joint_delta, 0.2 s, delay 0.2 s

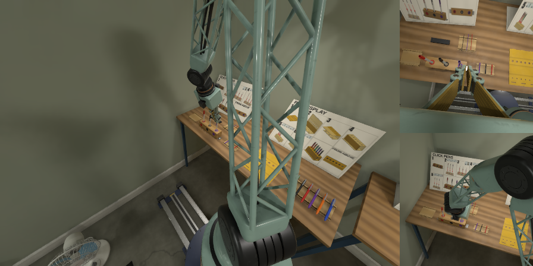R joints 25 18 131 -50 29 110, 507 -357 186, 0 -41 -91, -100 0 0, 3. Torso joints 7. Camera 45 157 684, 58 -47 -67, -63 -78 0

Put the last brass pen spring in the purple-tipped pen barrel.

R515511456527519451497
